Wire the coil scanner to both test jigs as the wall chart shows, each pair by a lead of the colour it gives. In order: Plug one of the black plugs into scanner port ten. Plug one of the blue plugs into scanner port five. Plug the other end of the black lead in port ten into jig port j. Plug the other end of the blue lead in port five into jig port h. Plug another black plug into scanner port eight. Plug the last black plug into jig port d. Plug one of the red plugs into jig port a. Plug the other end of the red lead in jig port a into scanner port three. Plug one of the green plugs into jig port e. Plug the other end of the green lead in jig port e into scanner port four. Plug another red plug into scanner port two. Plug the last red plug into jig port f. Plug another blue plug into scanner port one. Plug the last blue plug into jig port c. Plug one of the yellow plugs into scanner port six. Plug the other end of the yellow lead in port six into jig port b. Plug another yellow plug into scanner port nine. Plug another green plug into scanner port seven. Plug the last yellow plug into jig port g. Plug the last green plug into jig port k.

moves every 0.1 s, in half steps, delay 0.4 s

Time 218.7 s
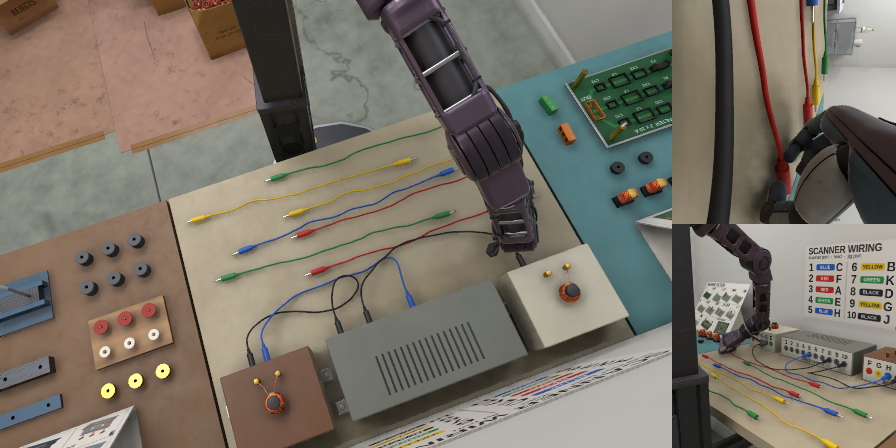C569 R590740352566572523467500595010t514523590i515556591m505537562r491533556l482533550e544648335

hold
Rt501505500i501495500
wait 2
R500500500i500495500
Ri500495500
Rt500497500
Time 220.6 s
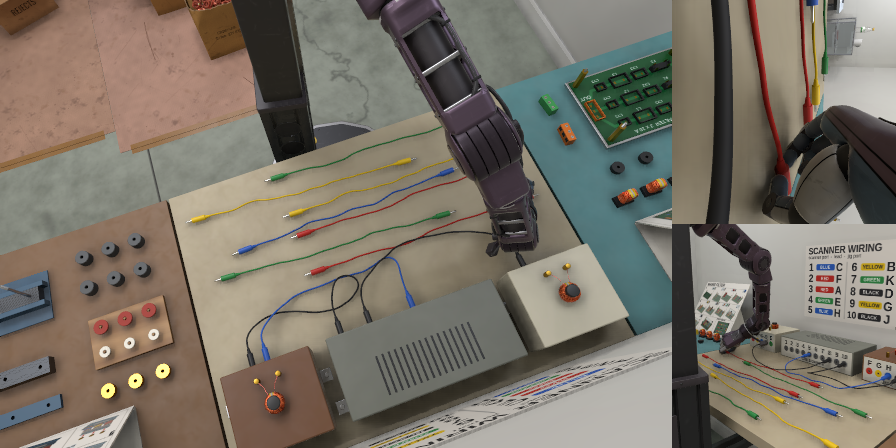C569 R590740352566572523467500595002t515528590i516548591m505537557r492534552l483533547e544648335

R500466500500528500500l500501501
R503470496500532500500r500501501
R504478494502534499500
R503486492502534499500
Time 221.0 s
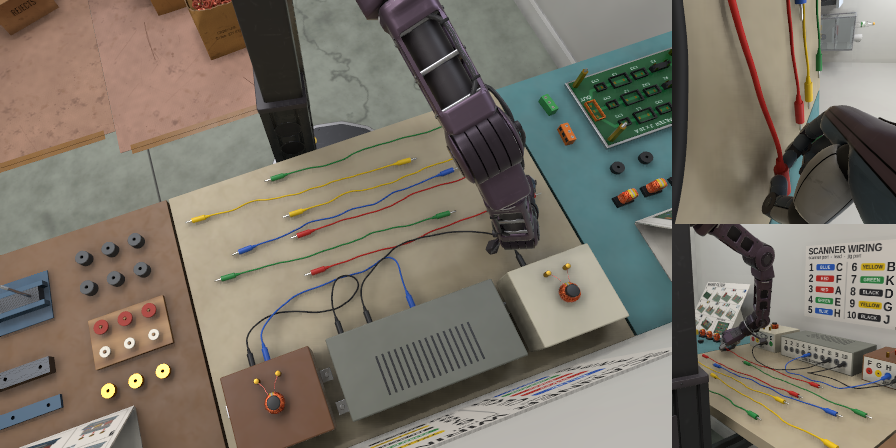C569 R590737352566572520471500596002t515527590i515548591m505537555r492534550l482533545e543644332

R504494489502536499500
R506498488500536500500
R506500488500534500500
R504500489500534500500
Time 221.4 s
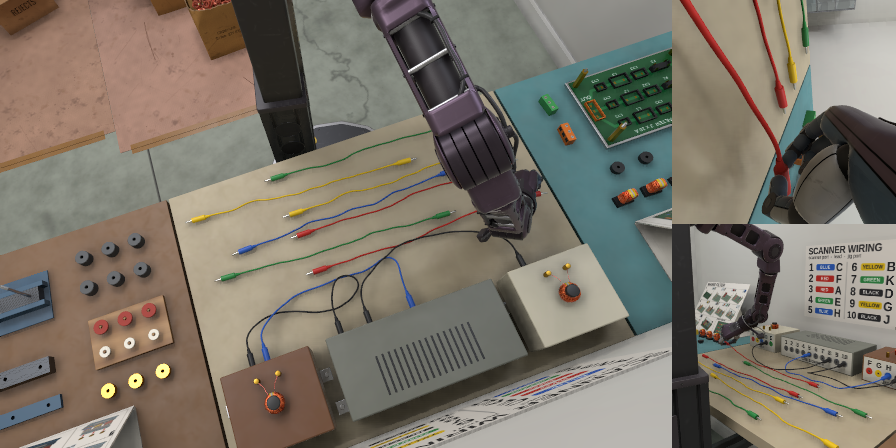C569 R591731351569572506491500600003t515527590i515548591m505537556r492535550l482534546e537638327

R506500488500534500500
R506500488500534500500
R506500488499534498500
R506500488499534498500
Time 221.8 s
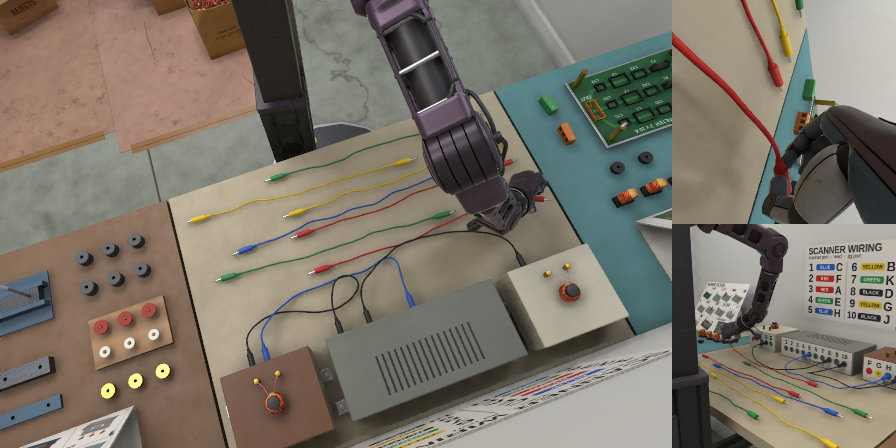C569 R592731348569572490515499599003t515527590i515548591m505537556r492535551l482534546e533637325

R506500488500534500500
R508498489500534500500
R506498490500534500500
R506500488500536500500
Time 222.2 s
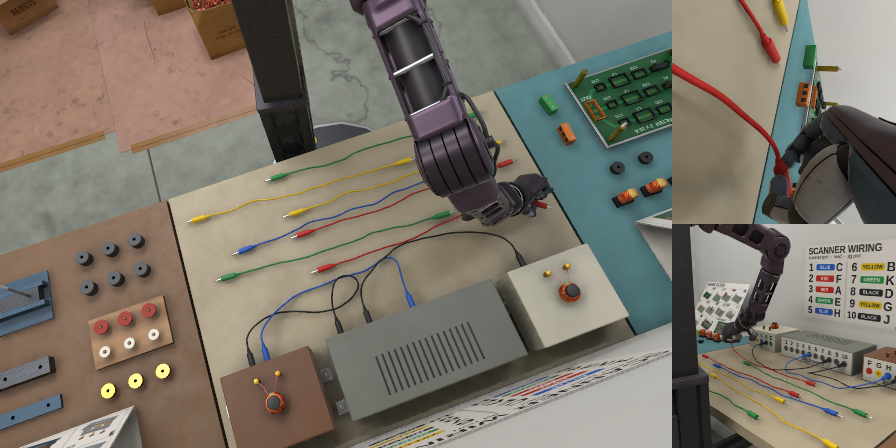C569 R593731345565572475537499593003t515527590i515548591m505537556r492535551l482534546e531638325

R506500488500536500500
R507500488498534501500
R508500489498534501500
R509500487500534500500
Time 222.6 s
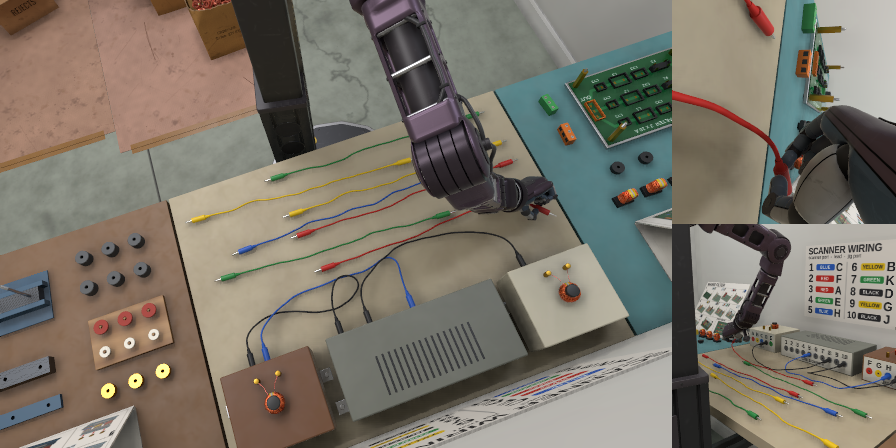C569 R594731342558572461557499582003t515527590i515548591m505537556r492535551l482534546e530639325

R508500485500536500500
R509502482500536500500
R509504482500534500500
R510506480500530500500
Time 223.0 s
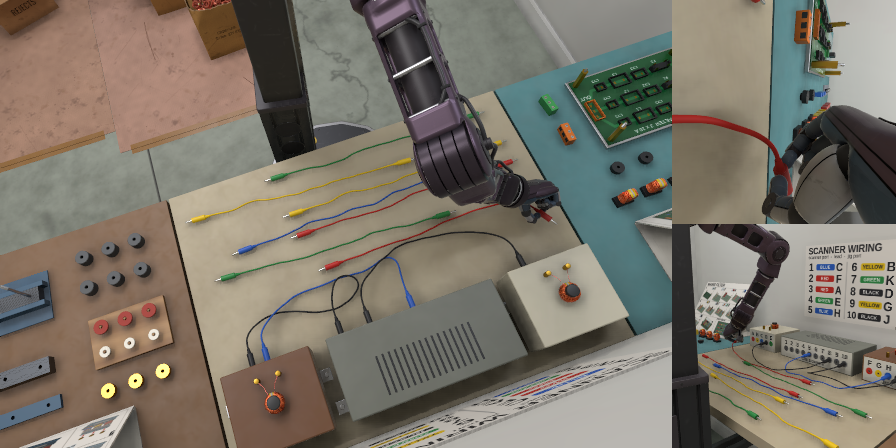C569 R596731339547572449574499567002t515527590i515548591m505537556r492535551l482534546e531640325

R510506480500528500500
R508506481498524501500
R509504482498518501500
R508502483
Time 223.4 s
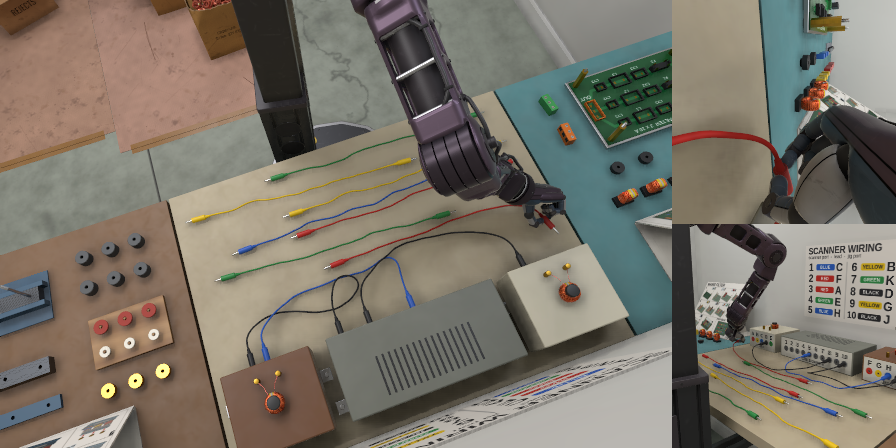C569 R597732335534573440588499548002t515527590i515548591m505537556r492535551l482534546e533642327

R505498487
R501498493
R501498497
hold
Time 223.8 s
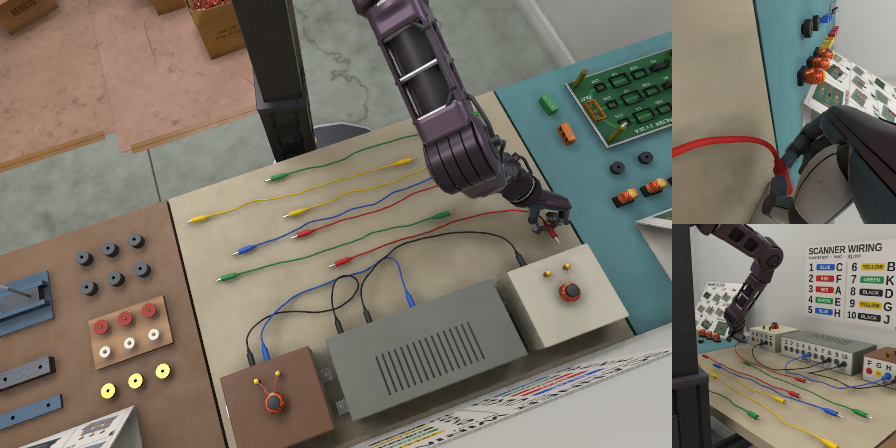C569 R599733331523572435594500533002t515527590i515548591m505537556r492535551l482534546e535644329

hold
hold
R501498502500504500500
R506498499502508499500
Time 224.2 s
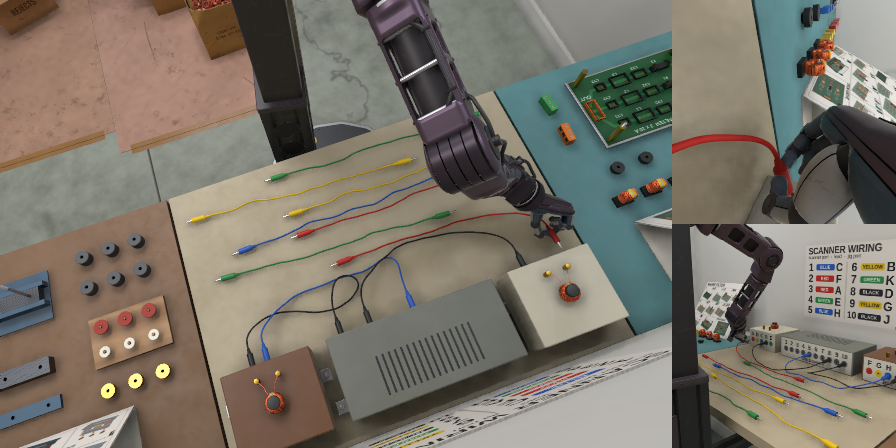C569 R600733329523572435595500532002t515527590i515548591m505537556r492535551l482534546e535644329

R507500497504508500500
R506500495
R502500495
R502498495
R500498496
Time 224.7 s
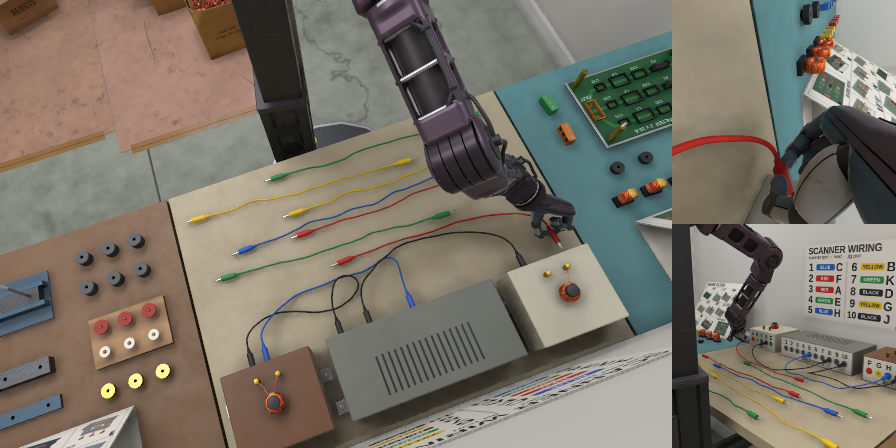C569 R600733329521573435595499530002t515527590i515548591m505537556r492535551l482534546e536645329

R500498496
R500498496
R502498495
R502498495
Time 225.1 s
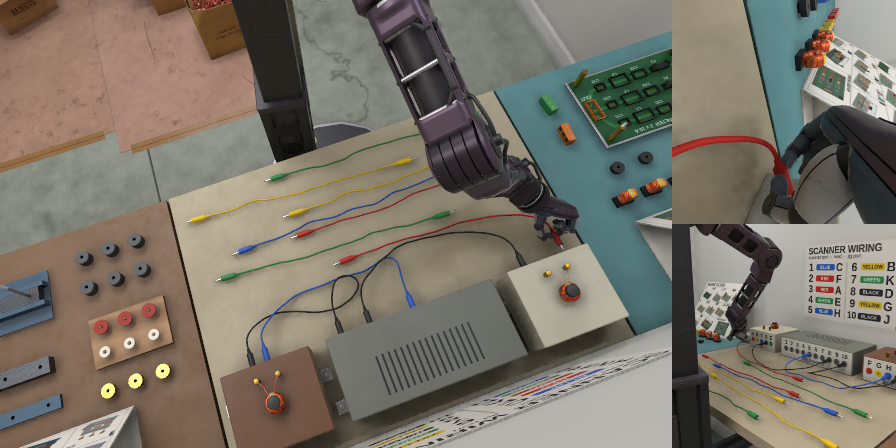C569 R601733327520574435596499528002t515527590i515548591m505537556r492535551l482534546e536645329

R502498495
hold
hold
hold
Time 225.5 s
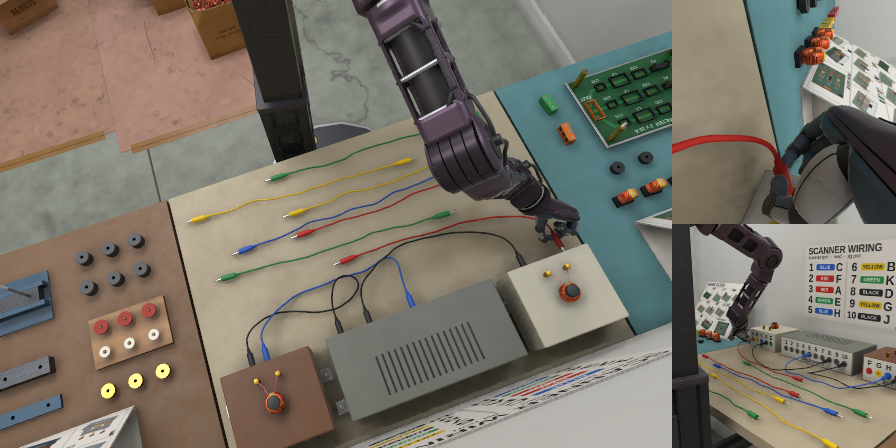C569 R601733326520574435596499528002t515527590i515548591m505537556r492535551l482534546e536644329

R500500500497500499500e508498503
R500498500493500499500
R500498500489500496500
R498498501489500496500
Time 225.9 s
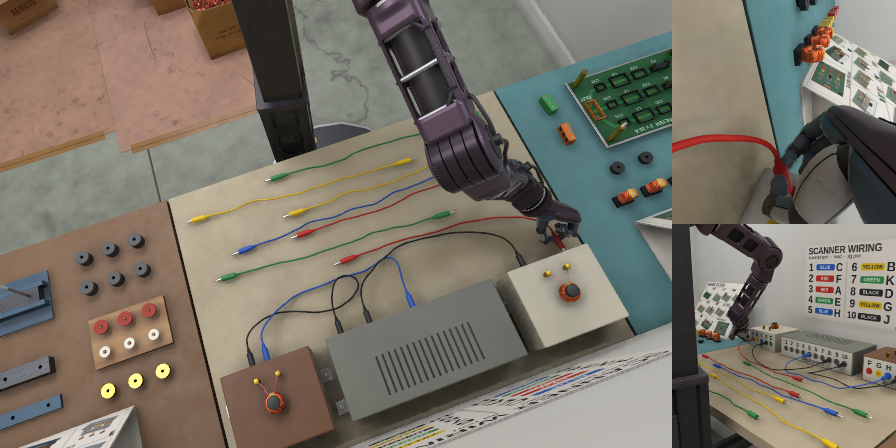C569 R602733326520574435596499528002t515527590i515548591m505537556r492535551l482534546e536644329

R498500501489500496500
R498498501489500496500
R498498501492500497500
hold
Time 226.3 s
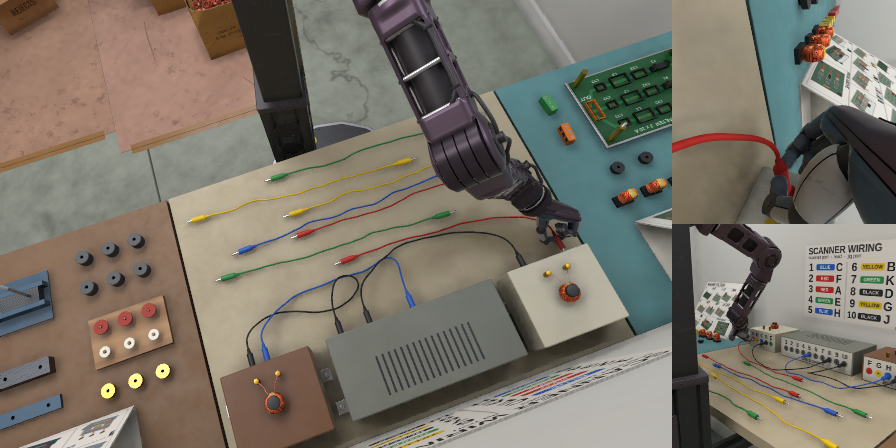C569 R602733325521571433596499529002t515527590i515548591m505537556r492535551l482534546e537644330

hold
hold
Rt499505498i501495498m500500501
Rt500508497i502493497m500500499r500500499l500500499
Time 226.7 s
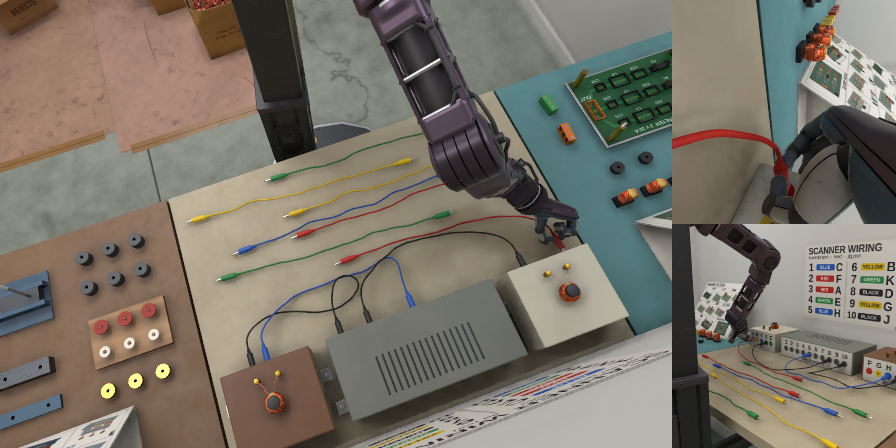C569 R601733325522566428596499529003t515527590i515548591m505537556r492535551l482534546e537646330

Rm500501498r500500498l500500498
Ri501492496m500500498
Rm500500498r500500498
Rm500500498r500501498l500501499
Ri501491495
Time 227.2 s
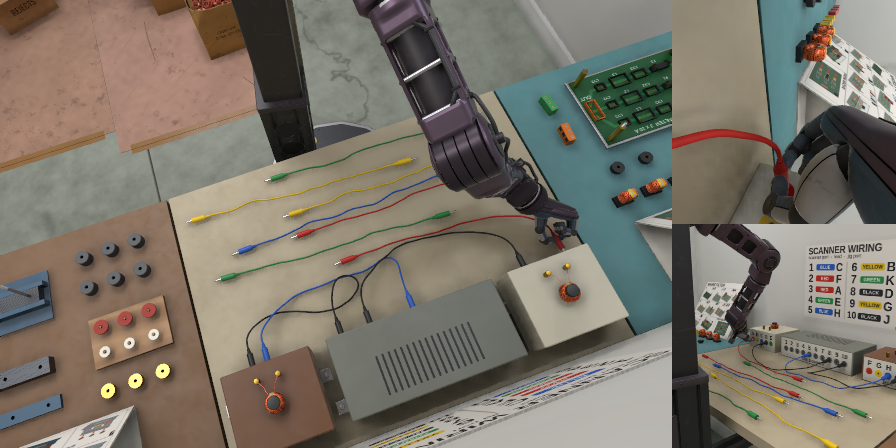C569 R601733325522566428596499529002t514528590i516548591m505537556r492535550l482534546e537646330

Rt501510495i502490494
Rt502511494i503488493
R500500500t502514493i503486491
R502500495t502515492i503485490
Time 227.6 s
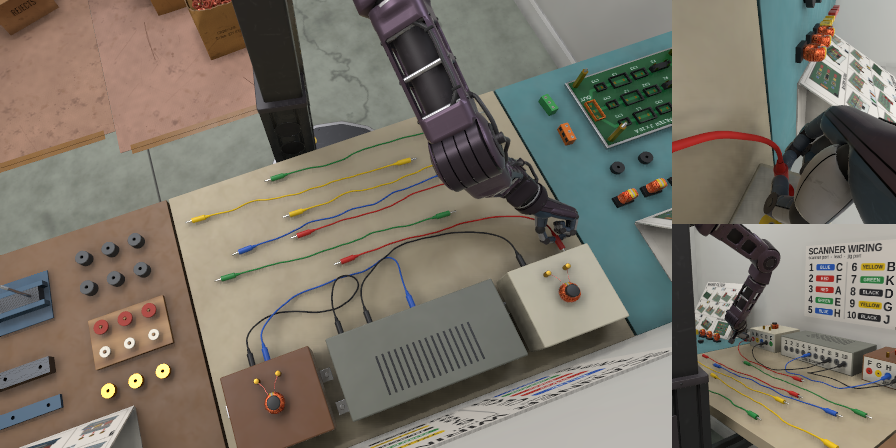C569 R601733325523566428596499529002t514528590i515548592m505537554r492535548l482534544e537646330

R503500492t502516491
R502498490i503484489
R504500489
R504500489
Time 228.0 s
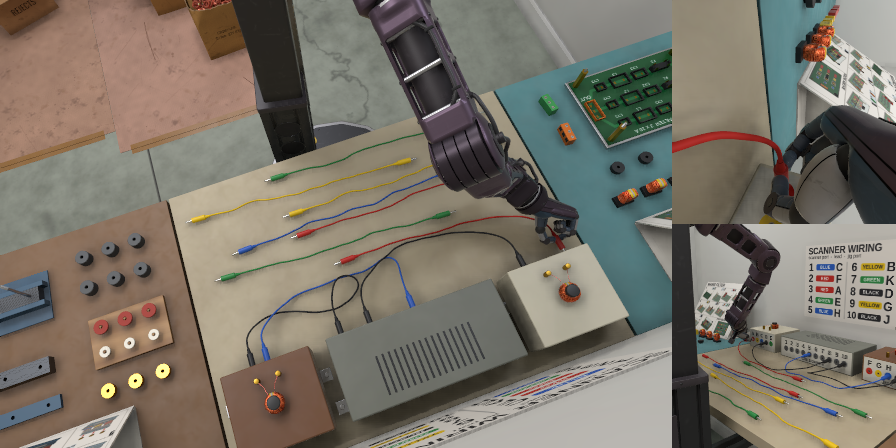C569 R602733325523566428596499529002t514528590i515548592m505537553r492536547l482535543e537646330

R504500489
R503500488
R504500485
R503500483
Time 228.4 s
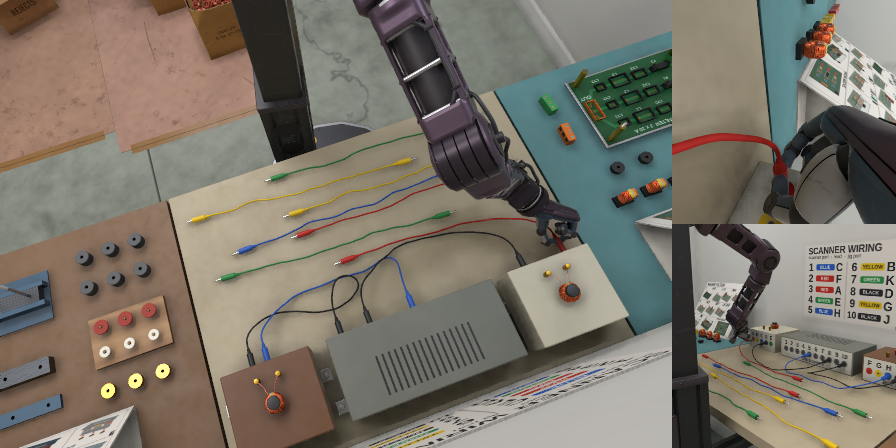C569 R602733324523566428596499529002t514528590i516548592m505537553r492536547l482535543e537646330

R503500483
hold
hold
hold
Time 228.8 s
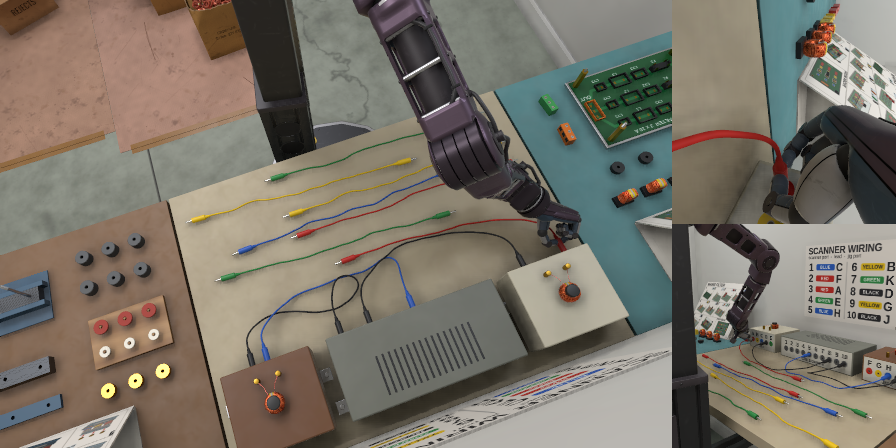C569 R602733323523566428596499529002t515528590i516548591m505537553r492536547l482535543e537646330

hold
R499500494
hold
R498500496
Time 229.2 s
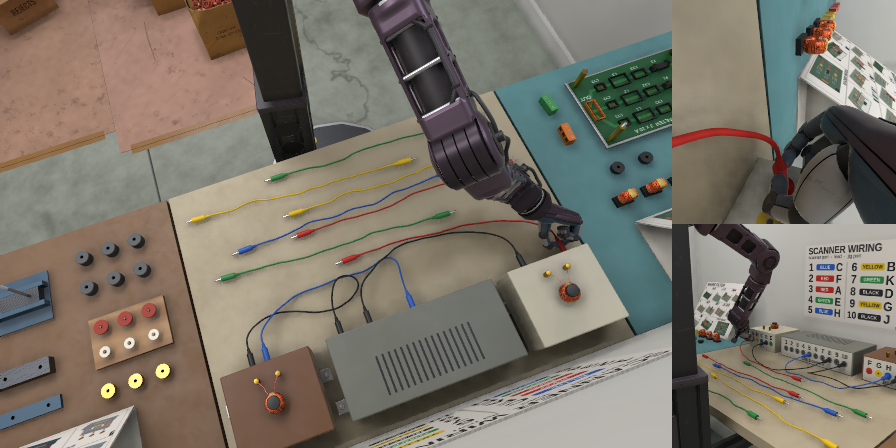C569 R603733322523566428596499529002t515528590i516548591m505537553r492536547l482535543e537646330

R499500498
R497500499
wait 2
R497500499
R496500502
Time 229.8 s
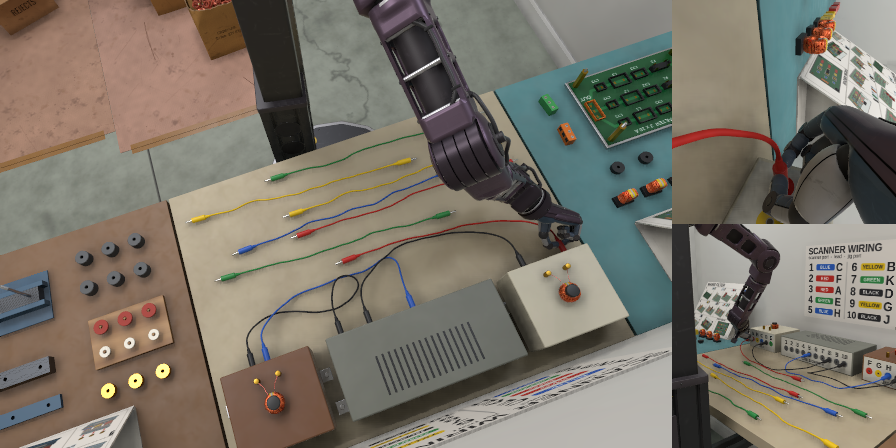C569 R603733322523566428596499529002t515528590i516548591m505537553r492536547l482535543e537646330

R497500504
R496500506
hold
R494500507
hold
R496500506
hold
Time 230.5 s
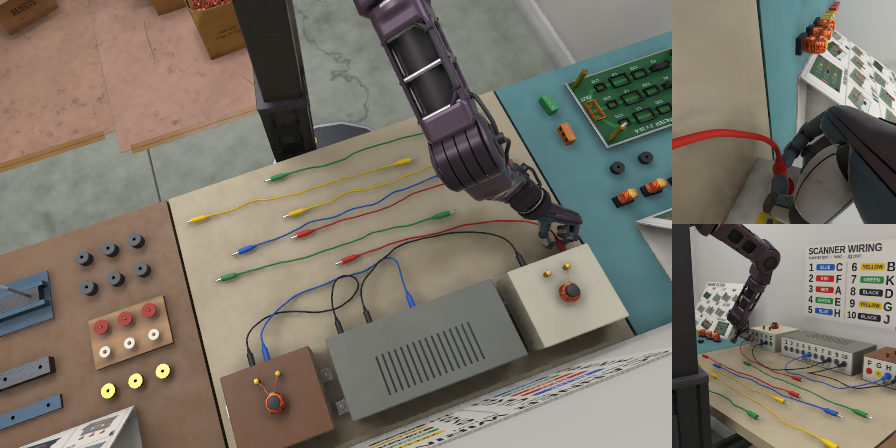C569 R603733322522566428596499529002t515528590i516548592m505537553r492536547l482535543e537646330

hold
Rt501508496i501491495
Rt501500500i500499500
Rt500498500i500502500
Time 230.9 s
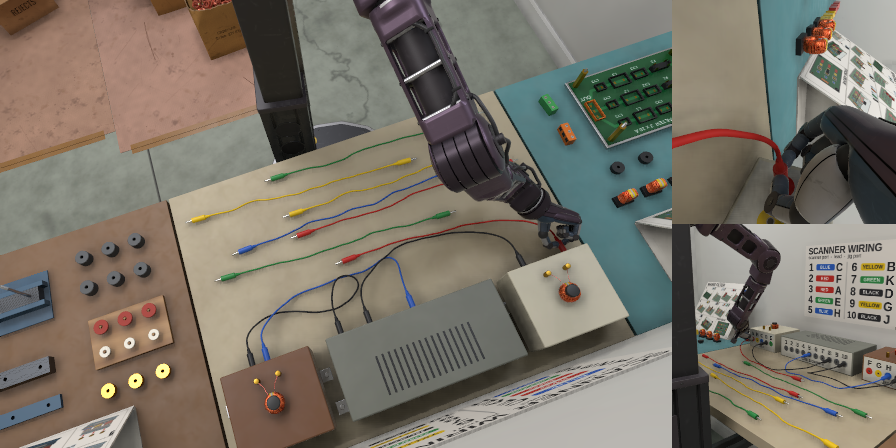C569 R602733322522566428596499528001t514529590i516548592m505537553r492536547l482535543e537646330

Rt500495501i500504500
Rt500493500i500507499m500499502r500500501l500500501
Rt500496500i499507499m500500505r500499504l500499503
Ri499504500m500500506r500499503
Ri499501500m500500505r500498505l501498504
Rm500500505r500500503l500500503
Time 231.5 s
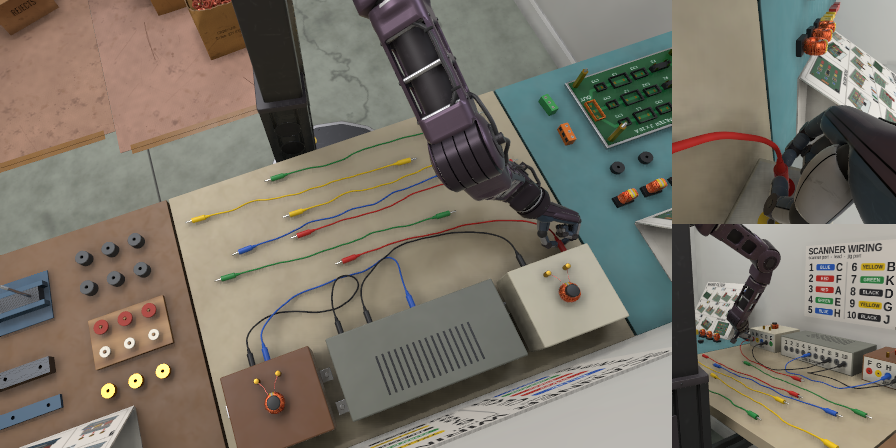C569 R602733323522566428596499529005t514527590i515551592m505537553r492536547l482535543e537646330

Rr499500503
Rr500500502l500500501
Rr500499502l501499502
Rm500500501r500500501
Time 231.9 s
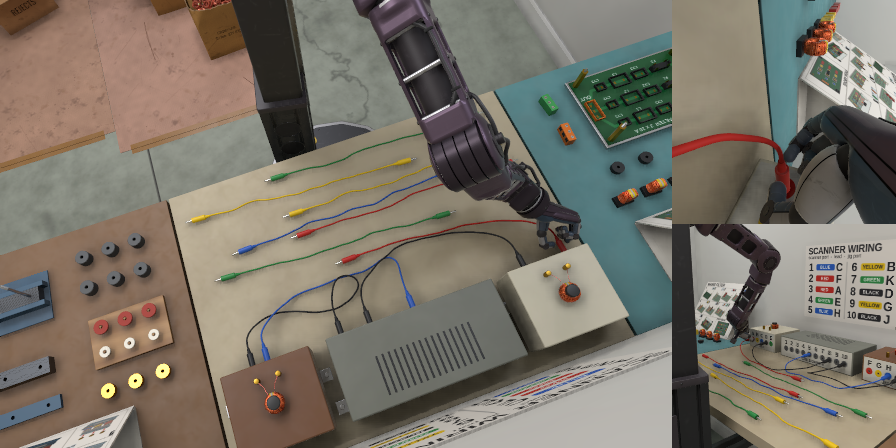C569 R602733323522566428596499529011t514523590i514556592m505537558r492535551l482534546e537646330

Rr500500501
R498490505
R495478513500502500500
R485468525500506500500
R472462535500510500500
R454460544500516500500
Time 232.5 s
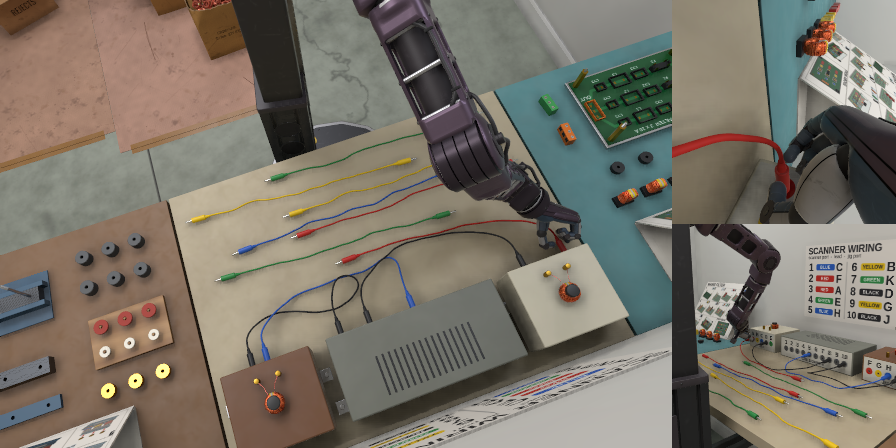C569 R602733323522566428596499529011t514523590i514556592m505537562r492534555l483533550e537646330

R441462548502524499500
R428474534502530499500
R427488514504532498500
R443498501502524499500
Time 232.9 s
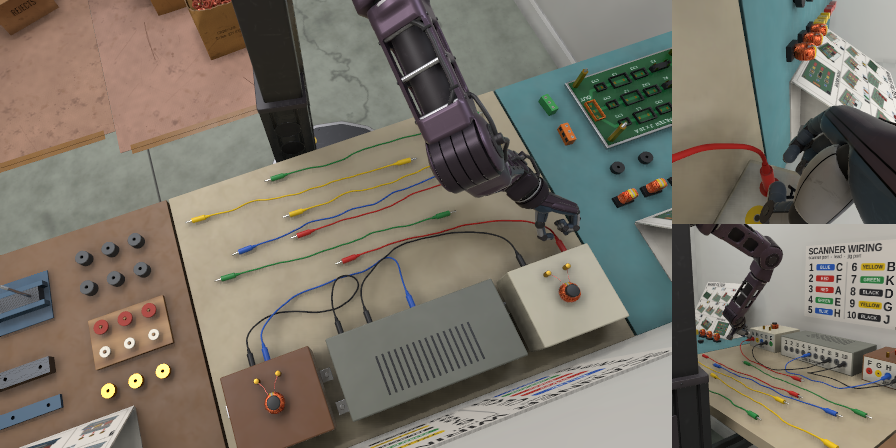C569 R599728327520566427597499525011t514523590i514556592m505537562r492534555l483533550e536643328

R463500497502516499500
R478500499500510500500
R480500500502510499500
R478500501502510499500
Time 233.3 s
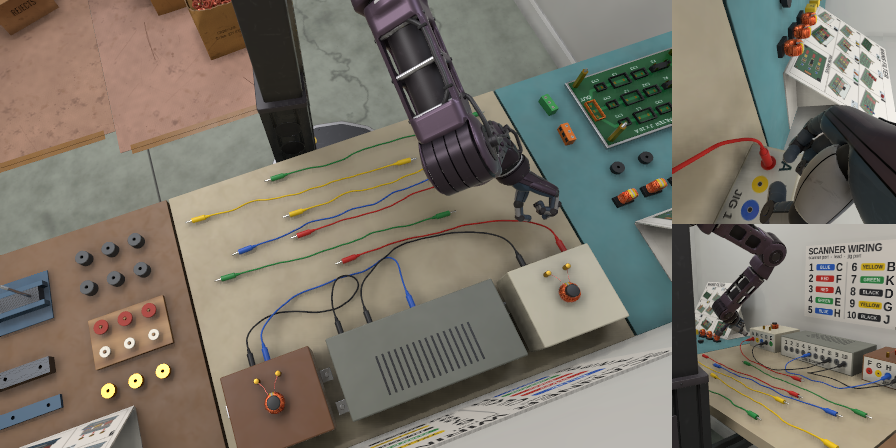C569 R587722333508567426600497508011t514523590i514556592m505537562r492534555l483533550e533641327

R479504508502508499500e484512499
R482504509502506499500e459528497
R479502503502508499500e437538497
R477498498502510499500e420544500
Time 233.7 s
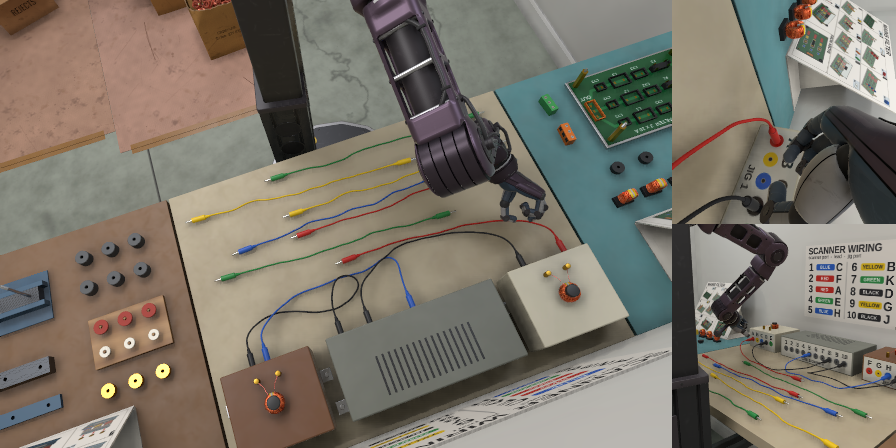C569 R581722332502568427600497499011t514523590i514556592m505537562r492534555l483533550e532641326

R473496495501512497500e414546505
R471498494499512498500e415548512
R470498492499514498500e424542516
R470500492502514499500e430540520
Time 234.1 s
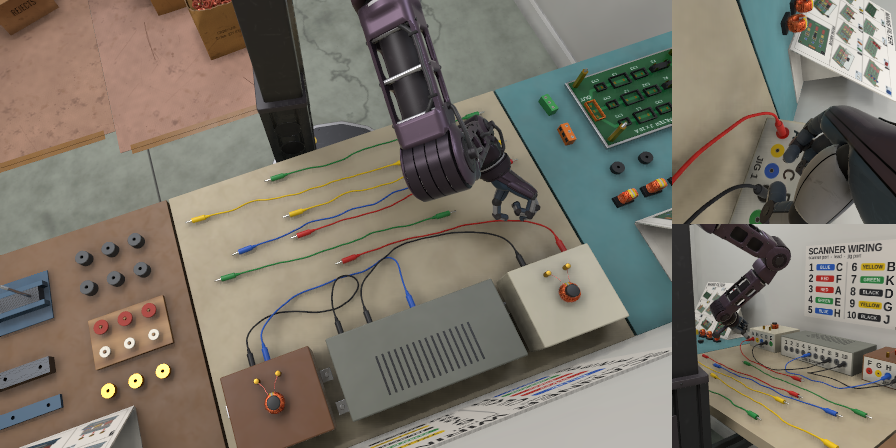C569 R577723333498569428600496494011t514523590i514556592m505537562r492534555l483533550e525645326

R458502495504518498500e414550534
R440502495503526496500e394560552
R425500491503532496500e385562570
R421500491503534496500e393554577
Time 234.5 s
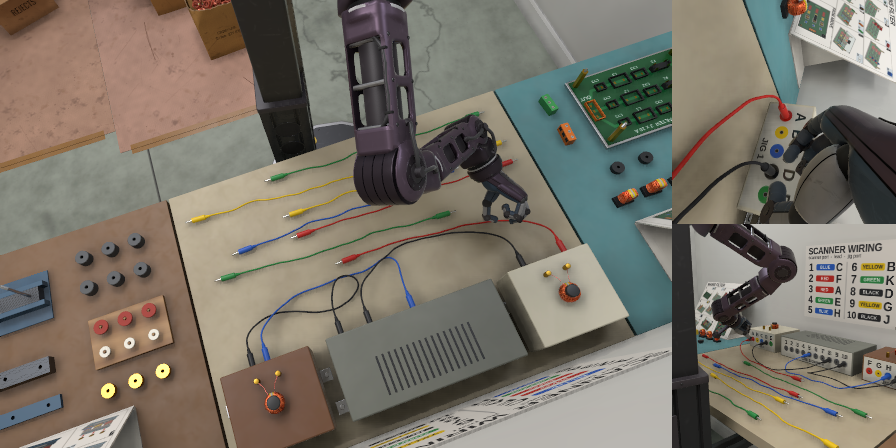C569 R571723332493570429599496486011t514523590i514556592m505537562r492534555l483533550e510654327

R419502492504534498500e405546580
R421502493504534498500e418536579
R421502493504534498500e429526575
R421502493503534496500e438518571
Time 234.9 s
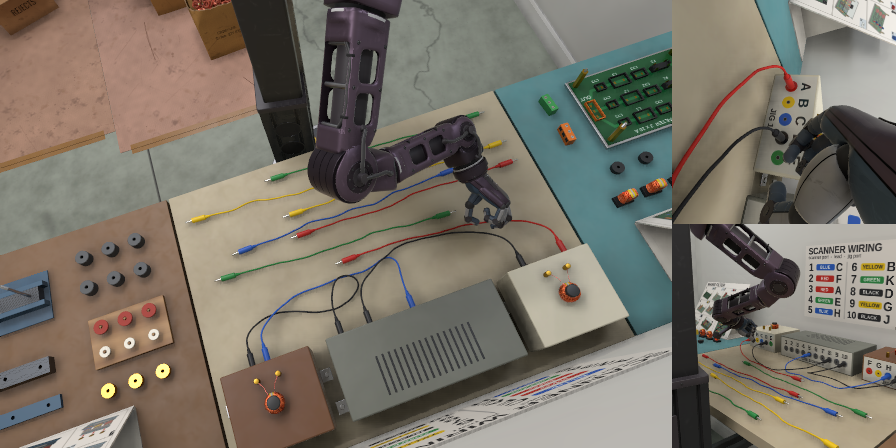C569 R561723330483572433595495470011t514523590i514556592m505537562r492534555l483533550e491664336

R421502493505536496500e443516576
R423502492505534496500e450516581
R423502492505534497500e455514583
R421502491504534498500
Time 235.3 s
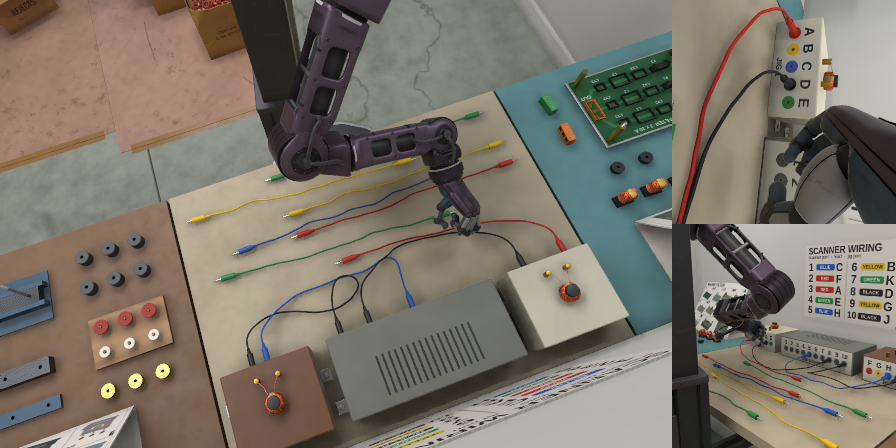C569 R545724328470575441586495450011t514523590i514556592m505537562r492534555l483533550e474671351

R422502490504534500500
R422504490504534500500
R422512488503534501500
R422522488500534504500e485506547
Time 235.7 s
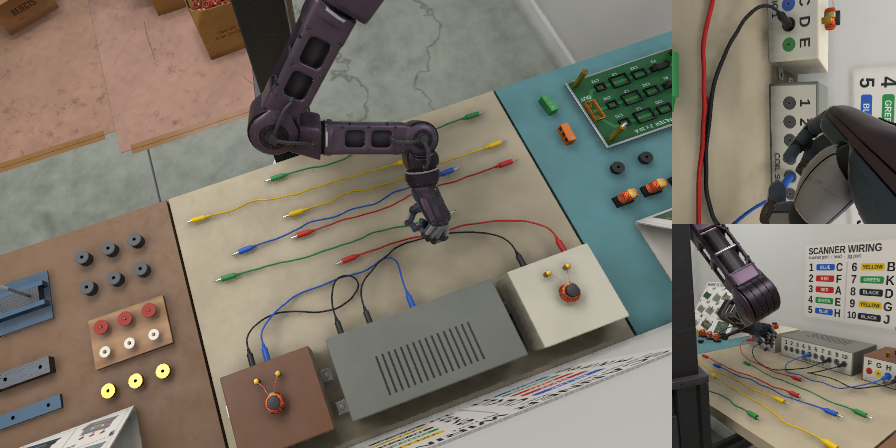C569 R529724326459578452572495431011t514523590i514556592m505537562r492534555l483533550e463674366

R426528488499530507500
R433530490500528509500
R447530490498522510500
R461532492496516511500
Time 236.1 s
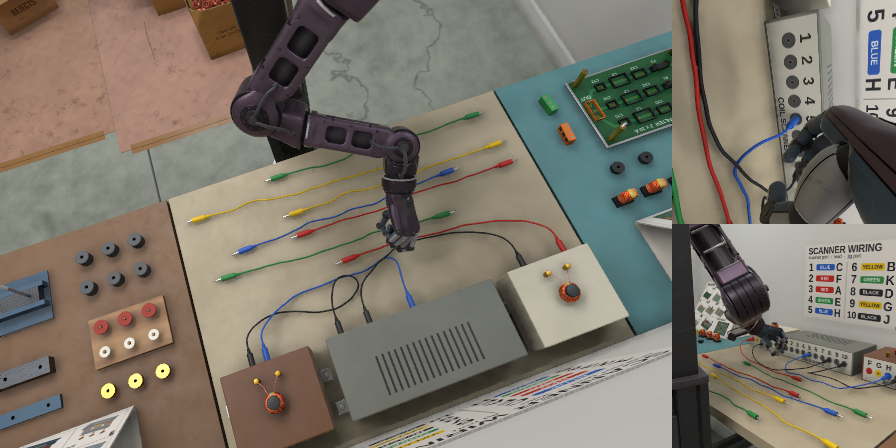C569 R513725324450579465555498416011t514523590i514556592m505537562r492534555l483533550e457672373

R476530496496508511500
R488526499496504511500
R498516501
hold
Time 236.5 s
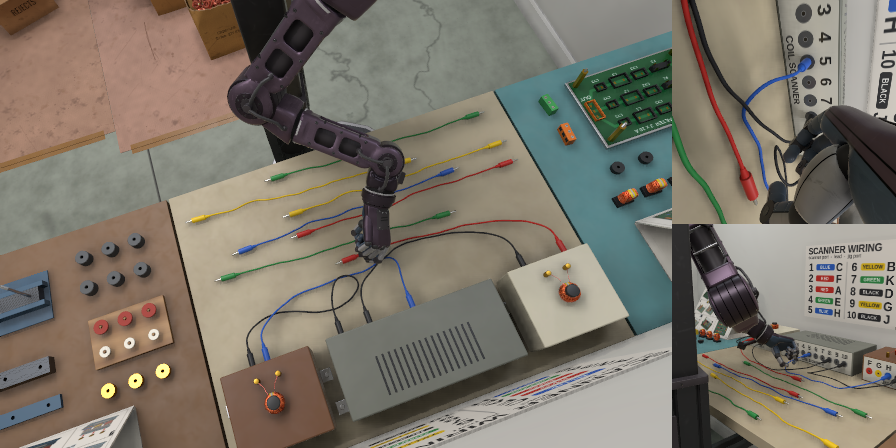C569 R499731322441577475538500408011t514523590i514556592m505537562r492534555l483533550e456674379

hold
hold
hold
hold
